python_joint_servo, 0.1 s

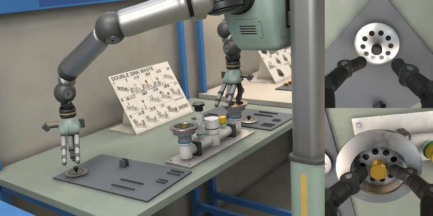R joints 86 47 -119 130 -65 -23 79, 336 -208 147, 0 0 -100, 1 100 0, 27, tips 0 -24 145, 23 99 133, 0 21 147, -23 102 129. L joints 79 37 -122 47 -54 18 -115, 611 447 84, 0 0 -100, 73 -69 0, 31, tips 0 25 145, 23 -103 129, 0 -24 146, -23 -103 129. Torso joints 942. Base. Camera -706 1397 641, 65 -72 -25, -75 -65 -9
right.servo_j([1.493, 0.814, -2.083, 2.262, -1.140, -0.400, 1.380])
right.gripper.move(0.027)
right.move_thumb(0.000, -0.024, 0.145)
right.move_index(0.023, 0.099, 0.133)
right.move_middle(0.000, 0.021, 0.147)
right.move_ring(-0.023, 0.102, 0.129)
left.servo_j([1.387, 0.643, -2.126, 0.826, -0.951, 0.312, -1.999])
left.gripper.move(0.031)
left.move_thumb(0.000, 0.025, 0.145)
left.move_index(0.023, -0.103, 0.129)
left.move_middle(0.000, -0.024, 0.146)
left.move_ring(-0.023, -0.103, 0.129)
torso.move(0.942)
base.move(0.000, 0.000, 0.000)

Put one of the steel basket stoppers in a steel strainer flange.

right.servo_j([1.486, 0.811, -2.085, 2.256, -1.136, -0.406, 1.377])
right.gripper.move(0.006)
right.move_thumb(0.000, -0.016, 0.145)
right.move_index(0.023, 0.103, 0.129)
right.move_middle(0.000, 0.015, 0.147)
right.move_ring(-0.023, 0.102, 0.130)
left.gripper.move(0.032)
left.move_thumb(0.000, 0.026, 0.145)
left.move_index(0.023, -0.102, 0.130)
left.move_ring(-0.023, -0.102, 0.130)
